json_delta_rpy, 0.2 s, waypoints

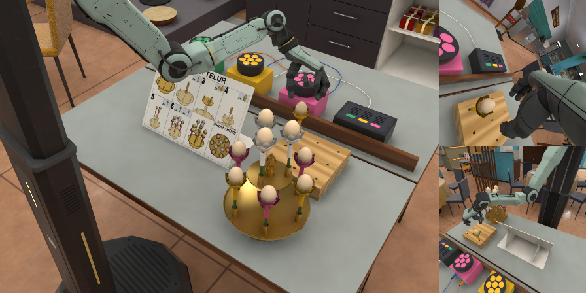R 658 -315 252, -25 -22 -94, 67 -74 0, 66, tips 20 14 148, 31 99 150, 8 98 150, -13 48 79. Base. Camera -371 -978 1060, 52 54 -66, 72 -69 0

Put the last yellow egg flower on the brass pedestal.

{"arm": {"position": {"x": 13.1, "y": 12.9, "z": -24.0}, "rotation": {"roll": 0.1, "pitch": -0.6, "yaw": 0.6}, "thumb": {"thumb_x": 0.0, "thumb_y": -0.7, "thumb_z": 0.0}, "index": {"index_x": 0.0, "index_y": 0.2, "index_z": 0.0}, "middle": {"middle_x": -0.1, "middle_y": -0.1, "middle_z": 0.0}, "ring": {"ring_x": 0.0, "ring_y": 0.0, "ring_z": 0.1}}, "base": {"forward": 0.1, "left": 0.0, "turn_left": 0.0}}
